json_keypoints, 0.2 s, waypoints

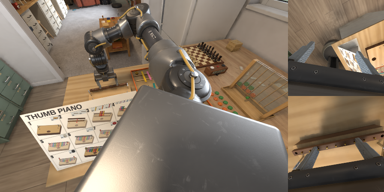R 504 -438 857, 0 0 -100, -77 -64 0, 99. L 624 108 1169, 0 0 -100, 0 -100 0, 110. Head -66 52. Camera 81 -69 1390, 25 -56 -79, -91 -41 0
{"right": {"points": [503.0, -438.2, 977.2, 549.3, -400.3, 857.5, 457.9, -475.9, 857.0]}, "left": {"points": [624.1, 108.1, 1289.4, 624.1, 43.1, 1169.4, 624.1, 173.1, 1169.4]}, "head": [-1.153, 0.906]}

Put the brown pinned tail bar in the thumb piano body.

{"right": {"points": [502.8, -436.8, 972.0, 543.9, -402.1, 851.8, 460.6, -472.1, 852.3]}, "left": {"points": [624.1, 107.7, 1289.4, 624.0, 42.7, 1169.4, 624.1, 172.7, 1169.4]}, "head": [-1.151, 0.906]}
